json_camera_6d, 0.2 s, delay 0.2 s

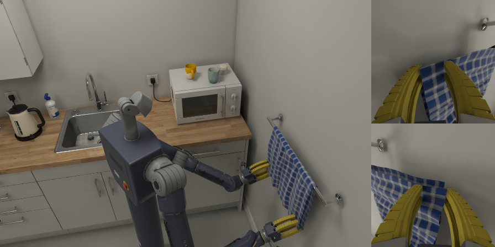R 531 471 1374, 88 -45 -17, 46 66 59, 49. L 481 247 1654, 87 -45 -18, -47 -66 -59, 48. Camera 2176, -5 -79 -61
{"right": {"position": [0.531, 0.471, 1.374], "rotation": [0.150, 0.599, -0.787, 0.458, 0.663, 0.592], "gripper": 0.049}, "left": {"position": [0.481, 0.247, 1.654], "rotation": [-0.145, -0.596, 0.790, -0.465, -0.664, -0.585], "gripper": 0.048}}

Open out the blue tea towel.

{"right": {"position": [0.532, 0.471, 1.373], "rotation": [0.150, 0.599, -0.787, 0.458, 0.663, 0.592], "gripper": 0.039}, "left": {"position": [0.482, 0.246, 1.654], "rotation": [-0.145, -0.602, 0.785, -0.462, -0.660, -0.592], "gripper": 0.038}}
